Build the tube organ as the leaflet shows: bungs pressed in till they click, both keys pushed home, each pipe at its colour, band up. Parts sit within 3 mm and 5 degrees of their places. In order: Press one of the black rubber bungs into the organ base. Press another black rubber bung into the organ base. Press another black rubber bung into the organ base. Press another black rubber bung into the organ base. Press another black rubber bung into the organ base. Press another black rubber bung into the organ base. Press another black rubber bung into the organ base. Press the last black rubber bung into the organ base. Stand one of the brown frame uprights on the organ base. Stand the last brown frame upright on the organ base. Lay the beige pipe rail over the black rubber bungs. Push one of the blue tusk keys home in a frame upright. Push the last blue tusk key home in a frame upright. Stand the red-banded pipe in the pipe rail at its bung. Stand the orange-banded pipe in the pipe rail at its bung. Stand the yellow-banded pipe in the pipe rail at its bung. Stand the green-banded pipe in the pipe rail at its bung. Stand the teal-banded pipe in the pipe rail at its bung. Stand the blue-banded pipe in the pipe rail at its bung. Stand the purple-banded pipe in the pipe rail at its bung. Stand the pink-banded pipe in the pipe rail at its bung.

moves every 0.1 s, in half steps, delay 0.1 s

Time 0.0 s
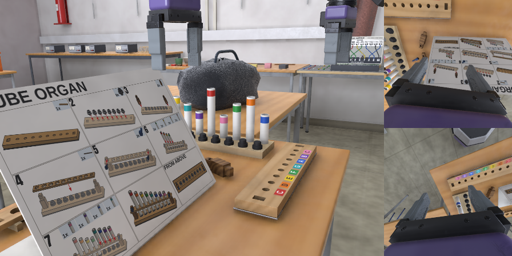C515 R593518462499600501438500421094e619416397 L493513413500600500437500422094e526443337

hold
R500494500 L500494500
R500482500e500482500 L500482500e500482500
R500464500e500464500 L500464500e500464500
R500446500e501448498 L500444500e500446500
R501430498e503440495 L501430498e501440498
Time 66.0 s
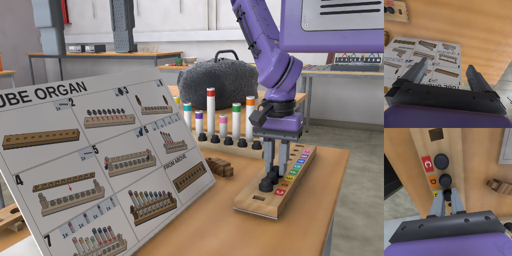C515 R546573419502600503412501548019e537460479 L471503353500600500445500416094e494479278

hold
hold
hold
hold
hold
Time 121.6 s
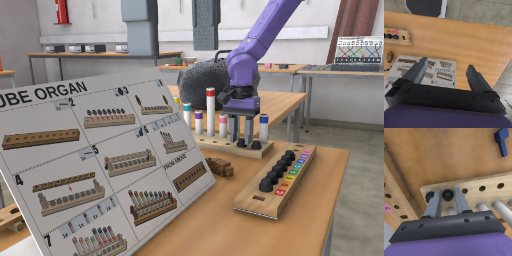C515 R534574476501600501412500548034e586453483 L498503335500600500445500417094e520479261

R500500500499500502466
hold
hold
hold
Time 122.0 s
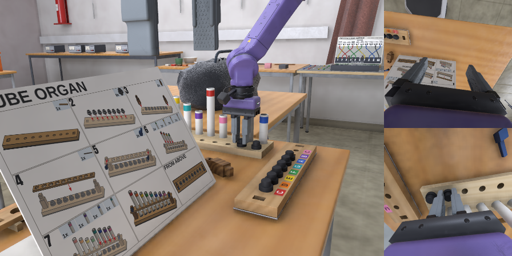C515 R534574476500600501412500548019e586453484 L498503335500600500445500417094e520479261

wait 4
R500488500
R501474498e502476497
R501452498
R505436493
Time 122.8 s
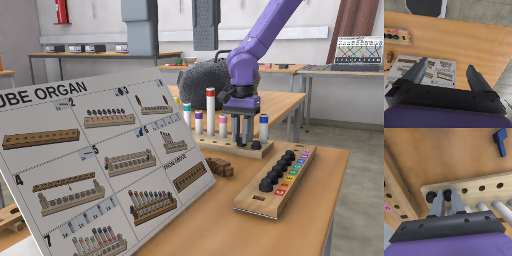C515 R534573476500600501412500548019e587452484 L498503335500600500445500417094e520479261

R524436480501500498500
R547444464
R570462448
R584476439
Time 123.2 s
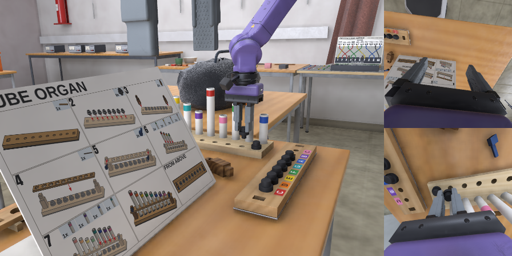C515 R537564474500600501412500548020e590444484 L498503335500600500445500417094e520479261

R589488430
R592494427e510458485
R590498426
R588502429
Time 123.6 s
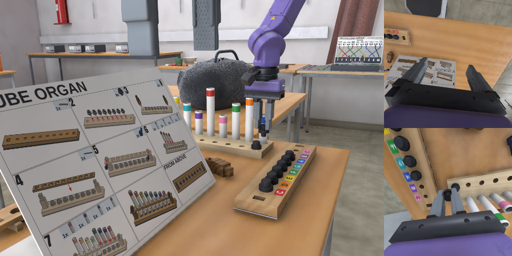C515 R551560463500600501412499548019e594435482 L498503335500600500445500417094e520479261

R578514440
R565528452
R543538469
R524542483
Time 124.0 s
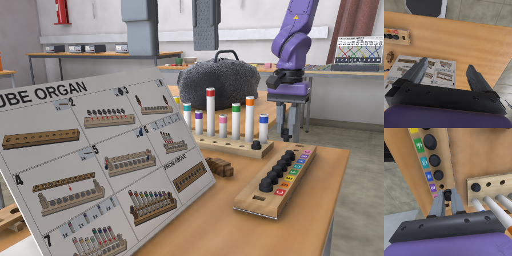C515 R562562454500600501412500548019e593433481 L498503335500600500445500417094e520479261

R510532492
hold
hold
hold
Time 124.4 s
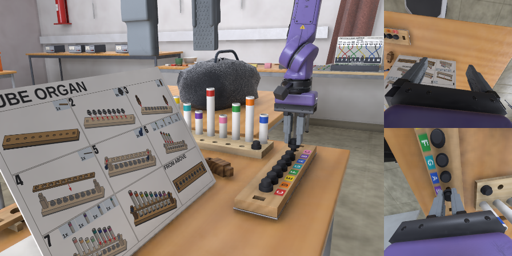C515 R565567452501600501412500548019e590438481 L498503335500600500445500417094e520479261

hold
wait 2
R498500499
R499502497
R498504496
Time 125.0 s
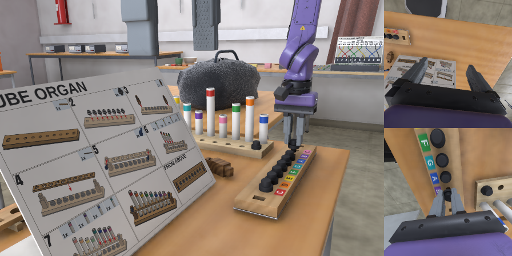C515 R565568452501600501412500548019e590438481 L498503335500600500445500417094e520479261

R498508496
R498510496
R499510497
R498510499
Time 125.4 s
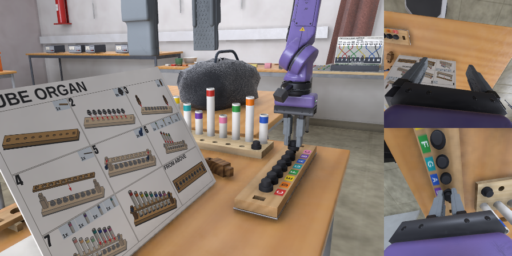C515 R565568452501600501412500548019e589439481 L498503335500600500445500417094e520479261

R500508500
R500506500
hold
hold
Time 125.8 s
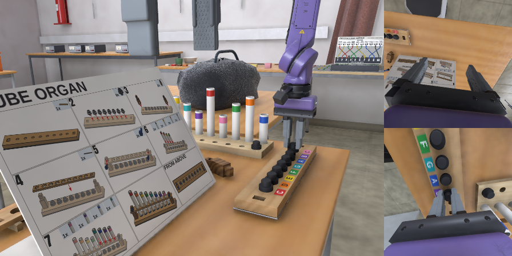C515 R564570451501600501412500548019e589440481 L498503335500600500445500417094e520479261

hold
hold
R501504498
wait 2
R500504500
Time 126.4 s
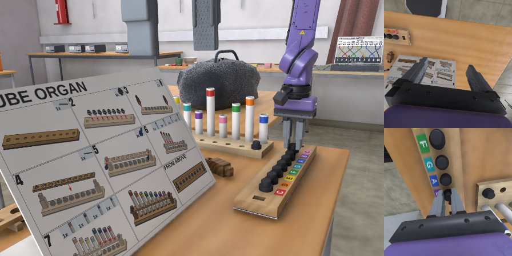C515 R564570451500600501412500548019e589440481 L498503335500600500445500417094e520479261

hold
R500504500
hold
R500504500
hold
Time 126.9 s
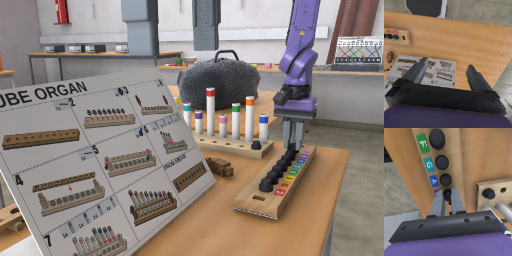C515 R564570451501600501412500548019e588441481 L498503335500600500445500417094e520479261

R501504498
hold
R501504498
hold
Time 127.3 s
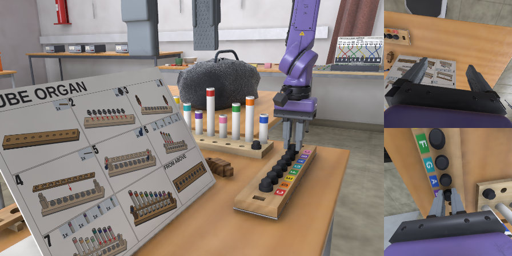C515 R564571451501600501412500548019e588441481 L498503335500600500445500417094e520479261

R500504500
hold
R501504498
hold
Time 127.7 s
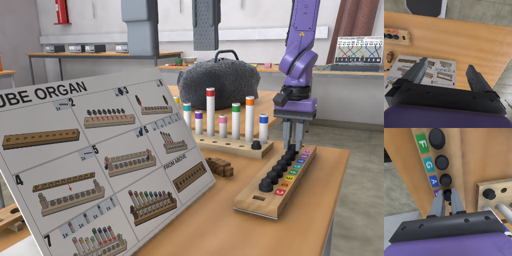C515 R564571451501600501412500548019e588441481 L498503335500600500445500417094e520479261

hold
R499506497
R500506500
hold
R500506500
hold
